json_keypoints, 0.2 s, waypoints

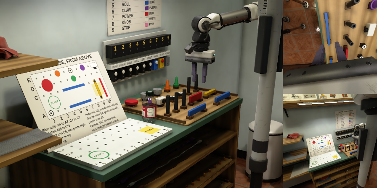R 560 82 155, 0 1 -100, 83 56 0, 30. Base. Camera -830 1109 568, 85 -46 -27, -48 -88 1
{"arm": {"points": [560.3, 80.9, 275.4, 539.4, 67.7, 155.3, 580.9, 95.5, 155.4]}, "base": [0.0, 0.0, 0.000]}

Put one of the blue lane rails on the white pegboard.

{"arm": {"points": [549.0, 91.0, 234.8, 525.8, 80.6, 114.8, 570.2, 103.5, 114.7]}, "base": [0.3, 0.4, 0.000]}
